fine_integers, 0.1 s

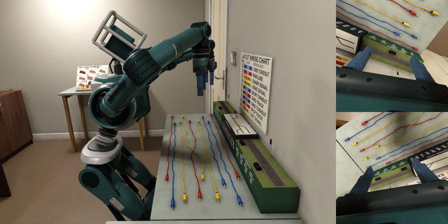R 400 -205 330, 2 2 -100, 19 98 2, 89. L 487 283 272, 2 -2 -100, -19 98 -2, 89. Base. Camera 324 -1049 508, -6 95 -30, 100 5 -5
40028,-20539,32994,3029,31084,301,8909,48662,28339,27206,-3063,31110,-321,8866,0,0,0

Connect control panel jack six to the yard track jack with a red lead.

41753,-22353,29816,5335,30657,538,8000,48699,31697,24886,-5411,30625,-494,8030,-23,-13,0
